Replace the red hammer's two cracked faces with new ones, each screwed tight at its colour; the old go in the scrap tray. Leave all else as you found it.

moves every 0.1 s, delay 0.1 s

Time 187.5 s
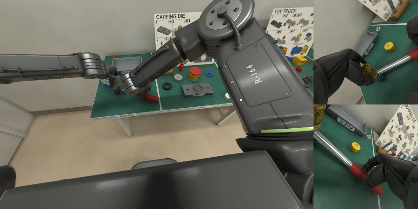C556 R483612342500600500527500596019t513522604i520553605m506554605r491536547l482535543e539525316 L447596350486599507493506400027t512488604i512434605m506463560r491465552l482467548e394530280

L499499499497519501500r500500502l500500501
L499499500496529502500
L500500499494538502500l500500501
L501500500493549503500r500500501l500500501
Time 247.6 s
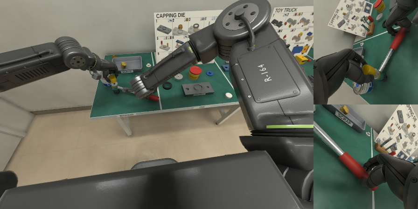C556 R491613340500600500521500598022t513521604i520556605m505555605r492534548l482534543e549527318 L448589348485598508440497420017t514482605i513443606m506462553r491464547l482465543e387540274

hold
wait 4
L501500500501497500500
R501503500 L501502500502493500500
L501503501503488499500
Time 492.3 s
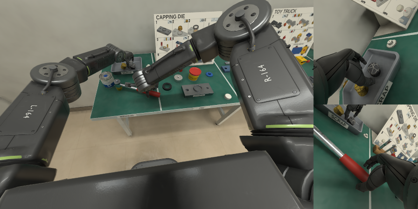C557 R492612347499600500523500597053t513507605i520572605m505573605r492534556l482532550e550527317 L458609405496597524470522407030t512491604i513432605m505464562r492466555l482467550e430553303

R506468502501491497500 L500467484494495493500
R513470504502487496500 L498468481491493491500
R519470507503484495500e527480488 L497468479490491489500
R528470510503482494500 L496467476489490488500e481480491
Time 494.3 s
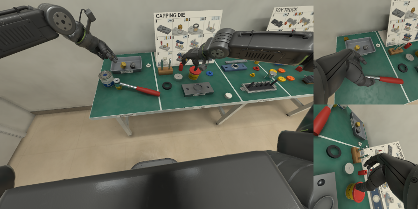C556 R546586369518594528426494567053t513507605i520572605m505573605r492534556l482532550e610531292 L454569356563575482523460411030t512491604i513432605m505464562r492466555l482467550e392529277

R536498512503483495500 L500495467489492489500
R534499511503485495500 L500497469490492489500
R533499510503486496500 L500498470491492490500
R531500510502487496500 L499499472491493490500e487503481
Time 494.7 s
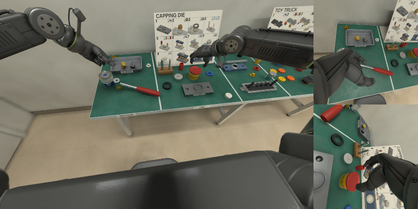C556 R558586373517592534414497551053t513507605i520572605m505573605r492534556l482532550e614534288 L455567346574565481525447419030t512491604i513432605m505464562r492466555l482467550e387530270

R528499509502488496500 L499499474492494492500
R520499507502491497500 L499500481494496494500
hold
hold
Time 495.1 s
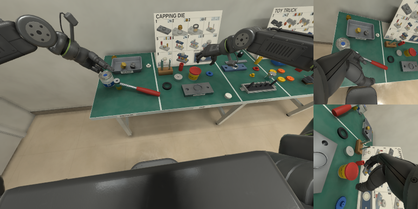C556 R567586377516591538408500539053t513507605i520572605m505573605r492534556l482532550e616537287 L455568338581556482526438426030t512491604i513432605m505464562r492466555l482467550e383531265

hold
L500499499
hold
hold
hold
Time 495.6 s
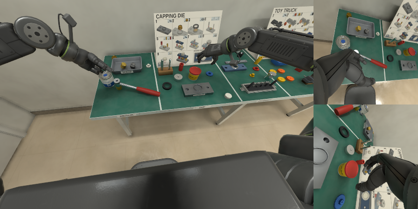C556 R568586377516591539407500538053t513507605i520572605m505573605r492534556l482532550e616537287 L455568337582555481525437427030t512491604i513432605m505464562r492466555l482467550e382532264

R499500499 L499500500
hold
L499500500
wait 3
B502495500
B505487500
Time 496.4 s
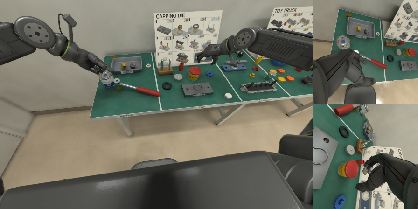C556 R567586377516591539407500538053t513507605i520572605m505573605r492534556l482532550e616537287 L455568337582555481525437427030t512491604i513432605m505464562r492466555l482467550e382532264

B508478500
R503502500 B512469500
B515460500
B518453500
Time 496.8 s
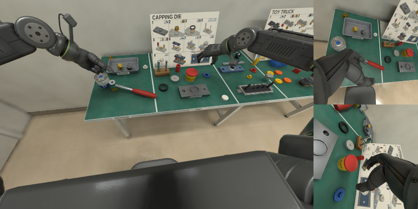C556 R568587377517591539408500539053t513507605i520572605m505573605r492534556l482532550e616538287 L455569339581554480524437426030t512491604i513432605m505464562r492466555l482467550e382533267

B520447500
R501499499 B522442500
B523438500
B524436500
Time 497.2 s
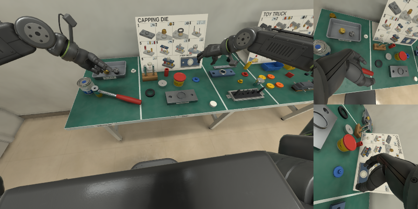C557 R572587383516591539407500537053t513507605i520572605m505573605r492534556l482532550e621538293 L459569343582555482526437427030t512491604i513432605m505464562r492466555l482467550e387533269

B525435500
B525435500
B524437500
B522440500
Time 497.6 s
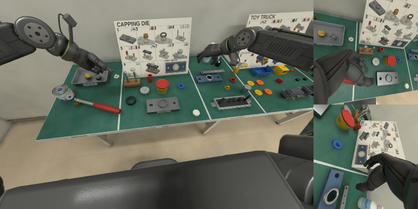C557 R571589382516591539407500538053t513507605i520572605m505573605r492534556l482532550e620540292 L458570342582555481525437427030t512491604i513432605m505464562r492466555l482467550e386534269

B520444500
B518450500
B516457500
B514465500
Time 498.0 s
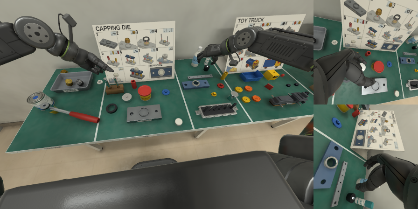C557 R569592378516591539407500538053t513507605i520572605m505573605r492534556l482532550e617542288 L457573339581555481525437427030t512491604i513432605m505464562r492466555l482467550e384537265

B510474500
B506483500
B503492500
hold
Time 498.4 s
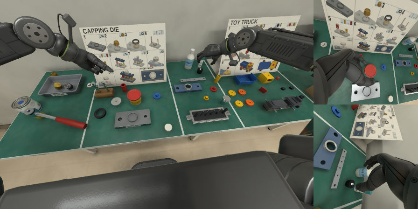C557 R565587373516591539408500539053t513507605i520572605m505573605r492534556l482532550e613537282 L452568334581555480525437426030t512491604i513432605m505464562r492466555l482467550e378532261

hold
hold
hold
R502505504
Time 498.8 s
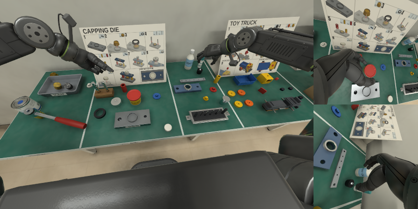C557 R565587373516591539408500539053t513507605i520572605m505573605r492534556l482532550e613537282 L452568334581555480524437426030t512491604i513432605m505464562r492466555l482467550e379532262

R502509508i500499500m500499500
R502515512
R503519515t500501500
R504522517
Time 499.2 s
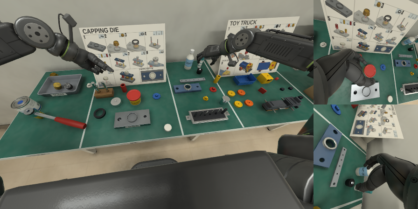C557 R566589375516591539408500539053t513506605i520572605m505572605r492534556l482532550e612538284 L452568334581555480525437426030t512491604i513432605m505464562r492466555l482467550e379532262

R505525519t500500499
R506529520t500505500i500497500m500498500r500500499l500500499
R506532520t500501500i500499500m501500500r500501500
R507533519m500499500r500501500
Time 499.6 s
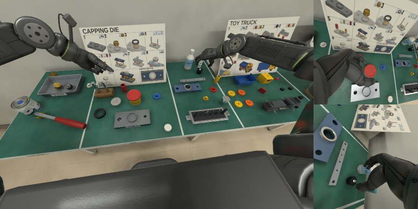C557 R567597381516591539408500539051t513508604i520571605m505571605r492534556l482532550e608541289 L452568334581555480525437426030t512491604i513432605m505464562r492466555l482467550e379532262

R507532517r500500501
R506530515l500500501
R505527512i500499500m500499500e486515514
R503524509
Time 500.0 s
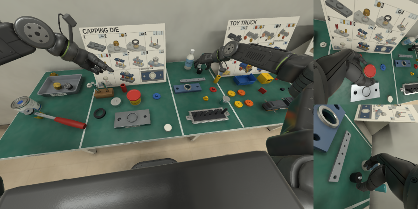C557 R569607387516591539408500539049t513509604i520570605m505571605r492534556l482532550e604547294 L452568334581555480525437426030t512491604i513432605m505464562r492466555l482467550e379532262

R503521507r500500499
R502514504
hold
hold
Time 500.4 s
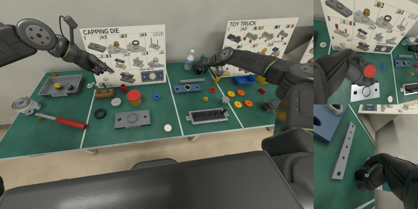C557 R571616390516591539408500539049t513508604i520569605m505570605r492534555l482532550e601552297 L452569334581555480525437426030t512491604i513432605m505464562r492466555l482467550e379532262

hold
hold
Rt500505500i500495500m500495500
hold
Rt500505500i500495500m500495500
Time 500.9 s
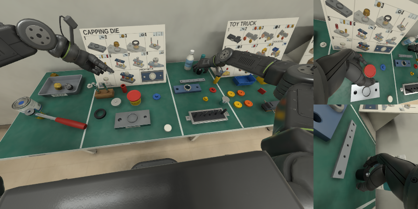C557 R571616390516591539408500539047t513509604i520568605m505569605r492534555l482532550e601553297 L452569334581555480525437426030t512491604i513432605m505464562r492466555l482467550e379532262

Rt500504500i500495500m500495500
Rt500504500i500495500m500495500
Rt500504500i500495500m500495500
Rt500504500i500495500m500495500
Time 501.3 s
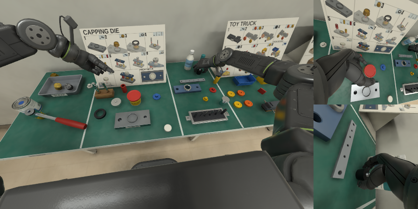C557 R571616390516591539408500539034t513515605i520562605m505562605r492534555l482532550e601553297 L452569334581555480525437426030t512491604i513432605m505464562r492466555l482467550e379532262

Rt500504500i500495500m500495500
Rt500501500i500499500m500499500
Rt500507499i500498499m500498499l501500499
R500500499t501513497i499496498m500496498r500500498l501500498
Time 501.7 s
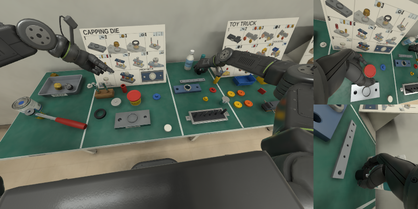C557 R571616390516591539408500539030t513516605i520559606m505559606r492534555l482532550e601553297 L452569334581555480525437426030t512491604i513432605m505464562r492466555l482467550e379532262

Rt501516496i499493498m500494497
Rr500500497l501500498
Rt501515497i499492499m500492498l501500498
Rr500500498
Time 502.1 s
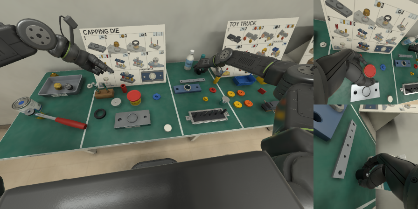C557 R571616390516591539408500539027t513519604i520559605m505559605r492534553l483532548e601553297 L452569334581555480525437426030t512491604i513432605m505464562r492466555l482467550e379532262

Rr500500498l500500498
Ri499492498r500500498l500500498
hold
Rr500500498l500500498
R499495498
R499487496
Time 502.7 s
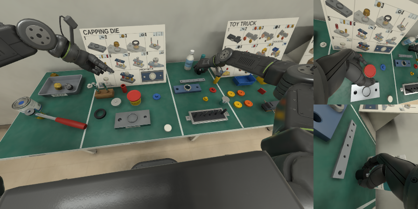C557 R571616390516591539408500539027t513518605i520558605m505558605r492534549l483533545e601553297 L452569334581555480525437426030t512491604i513432605m505464562r492466555l482467550e379532262

R498477494
R497470491r500501499l500501499
R495466487499500500500
R492462482
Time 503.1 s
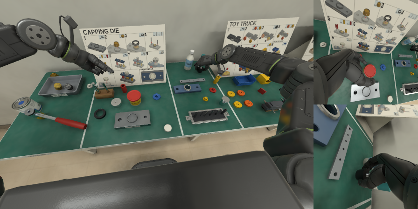C557 R570610388516591539408500539027t513518605i520558605m505558605r492534548l482533544e603550295 L452569334581555480524437426030t512491604i513432605m505464562r492466555l482467550e379532262

R490460477e514476485
R488458473r500501499l500501500 Le501500501
R488459470500500500500e515478480
R487462468
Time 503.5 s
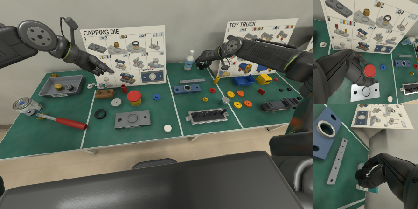C557 R569604387516591539407500538027t513518605i520558605m505558605r492535548l482534543e610549296 L455575339582555481525437427030t512491604i513432605m505464562r492466555l482467550e382538265

R487465468
R486470468
R487475470
R488479472
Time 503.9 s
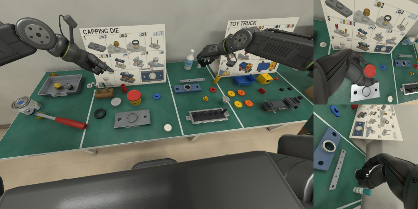C557 R563587372517591539408500539027t513518605i520558605m505558605r492535547l482534543e612538283 L452569334581555480524437426030t512491604i513432605m505464562r492466555l482467550e379532262

R491485478
R494491486
hold
hold
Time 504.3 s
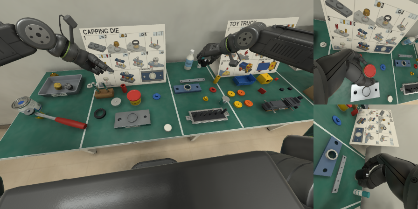C557 R560582366517591539408500539027t513518605i520558605m505558605r492535547l482534543e615537279 L452569334581555480524437426030t512491604i513432605m505464562r492466555l482467550e379532262

hold
hold
B499502500
B497508500
B494518500
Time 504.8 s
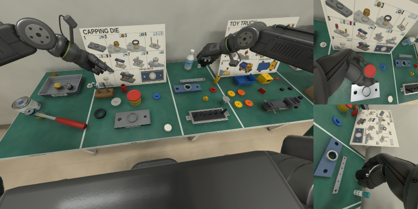C557 R560582366516591538408500539027t513518605i520558605m505558605r492535547l482534543e614537279 L452569334581555480525437426030t512491604i513432605m505464562r492466555l482467550e379532262

B491527500
B488536500
B485544500
B483551500
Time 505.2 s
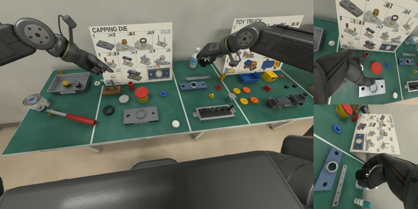C556 R557582367516591539408500538027t513518605i520558605m505558605r492535547l482534543e615537282 L449569335581555481525437426030t512491604i513432605m505464562r492466555l482467550e379532263

B481556500
B479560500
B478564500
Rt502515496r499501499l500501500 B477566501
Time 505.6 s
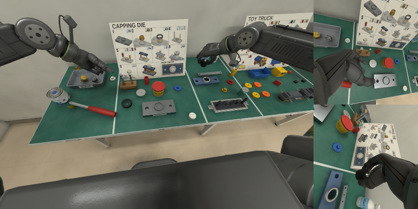C557 R557585367516591539407500537027t513518605i520558605m505558605r492535547l482534543e616539283 L449571334582555481526437427030t512491604i513432605m505464562r492466555l482467550e380534262

B477566501
B478565500
B479562500
B480558500
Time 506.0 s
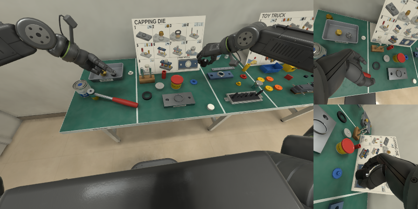C557 R560584367517591539408500539027t513518604i520558605m505558605r491536547l482535543e618539281 L452571336581555480524437426030t512491604i513432605m505464562r492466555l482467550e382534265

B482553500
B484547500
B486540500
B489531500
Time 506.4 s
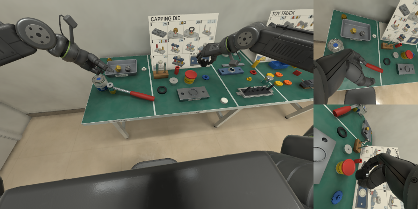C557 R560583370516591539407501538027t513518604i520558605m505558605r491536547l482535543e618538285 L452570338582554481525437426030t512491604i513432605m505464562r492466555l482467550e382533266

B492522500
B496513500
hold
hold
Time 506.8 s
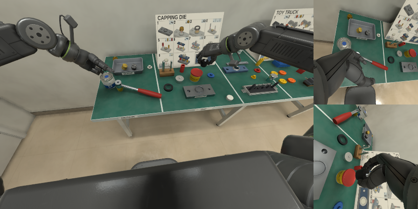C556 R562584372516591539407500538027t513518604i520558605m505558605r491536547l482535543e618538286 L455570339582555481525437427030t512491604i513432605m505464562r492466555l482467550e383534266

hold
hold
hold
hold
